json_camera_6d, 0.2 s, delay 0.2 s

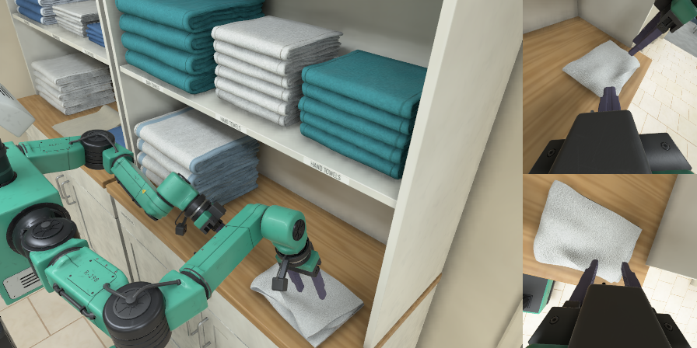R 110 259 906, 29 71 64, 83 14 -54, 44. L -41 188 1004, 74 67 4, -17 25 -95, 0. Camera 810, 0 -84 -55
{"right": {"position": [0.110, 0.259, 0.906], "rotation": [0.471, -0.691, 0.548, 0.832, 0.140, -0.537], "gripper": 0.044}, "left": {"position": [-0.041, 0.188, 1.004], "rotation": [0.647, -0.700, -0.302, -0.172, 0.251, -0.953], "gripper": 0.000}}

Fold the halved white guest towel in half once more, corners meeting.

{"right": {"position": [0.089, 0.278, 0.899], "rotation": [0.027, -0.719, 0.695, 0.877, -0.317, -0.362], "gripper": 0.041}, "left": {"position": [-0.041, 0.188, 1.004], "rotation": [0.647, -0.700, -0.301, -0.171, 0.252, -0.953], "gripper": 0.000}}
